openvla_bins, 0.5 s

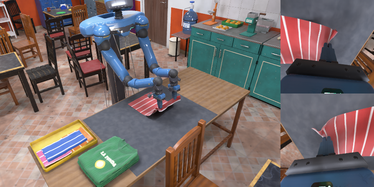R 161 105 1705, 12 88 46, -64 -28 71, 2. L 292 35 1800, 13 88 46, 64 28 -71, 2. Base. Camera 1981, -3 -83 -56

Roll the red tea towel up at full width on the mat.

128 125 126 128 128 128 3 128 125 126 128 128 128 0 128 128 128
